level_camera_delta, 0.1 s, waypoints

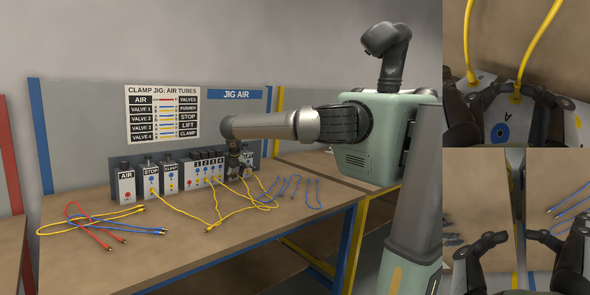R 706 343 1405, -5 100 7, -83 0 -56, 24, tips 0 -22 129, 23 100 132, 0 20 130, -23 99 132. L 108 490 1312, 16 92 35, -79 33 -52, 6, tips 0 14 127, 23 -103 129, 0 -10 130, -23 -100 131. Base. Camera 527, 1 25 97, 100 -4 0

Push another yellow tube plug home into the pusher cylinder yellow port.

R500500499500500501501t500500500i500504497m500500500r500504496 L510499489499495501494t500484489m500528477r500495495 B501500500
